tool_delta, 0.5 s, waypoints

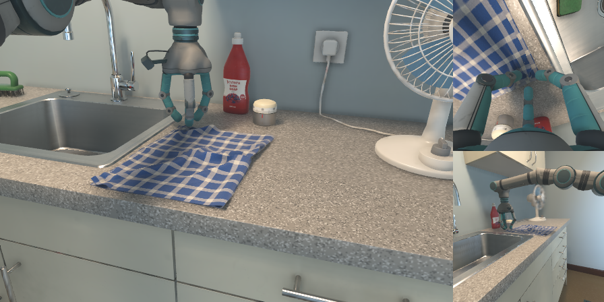R -93 256 837, 0 100 0, -19 -1 98, 33, tips 0 -26 179, 23 13 179, -23 13 179. Camera 1202, 0 39 92, 100 -1 0

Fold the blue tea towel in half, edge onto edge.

R499501504500500500492t500504500i496498500m503498500
